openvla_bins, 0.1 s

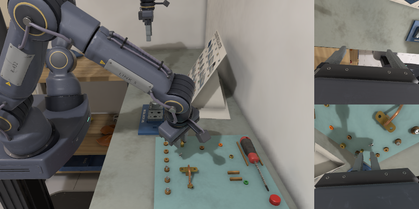R 69 108 708, 10 59 80, -72 60 -35, 18. L -38 -335 1156, 4 88 47, -2 47 -88, 110. Base. Camera 1350, -4 -88 -47

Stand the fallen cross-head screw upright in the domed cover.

128 128 128 140 148 154 42 128 128 128 128 128 128 255 128 128 128
